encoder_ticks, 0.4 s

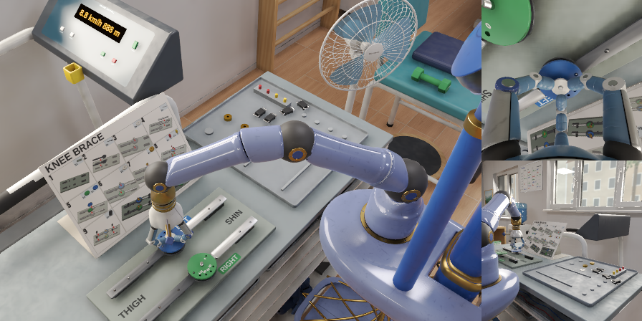R joints -45 56 2 56 -2 68 23, 490 438 57, 0 0 -100, 92 39 0, 23, tips 0 -21 133, 16 9 133, -17 9 132. Torso joints 538. Base. Camera -133 888 1138, 44 -53 -72, -76 -65 1
1541,2686,2072,2687,2025,2818,2314,23,0,-21,133,16,9,133,-17,9,132,538,0,0,2048

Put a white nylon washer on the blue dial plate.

1542,2687,2072,2694,2025,2809,2314,8,0,-18,131,13,6,131,-13,5,130,538,0,0,2048
